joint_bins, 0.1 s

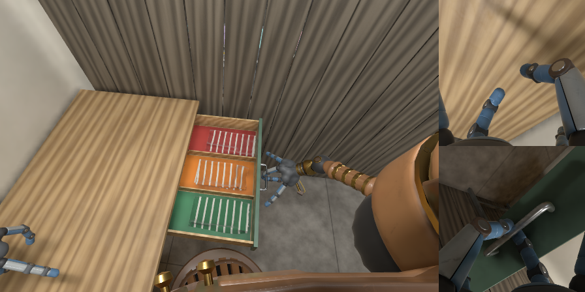R joints 94 53 -128 80 112 -42 -98, 484 -364 730, 28 65 -70, 28 65 71, 0, tips 0 -9 178, 140 0 162, 0 9 178, -141 0 162. L joints 93 111 -142 129 69 -29 0, 343 555 998, 13 -6 -99, -79 60 -14, 44, tips 0 32 179, 146 0 157, 0 -32 179, -146 0 157. Torso joints 508. Base. Head -15 57. Camera 102 -18 1739, 52 -14 -84, -26 -97 0

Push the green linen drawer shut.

128 128 128 128 128 128 128 0 128 128 128 126 128 130 128 128 128 130 128 129 128 128 128 128 128 128 128 57 128 128 128 128 128 128 128 128 128 128 128 128 128 128 128 128 128 128
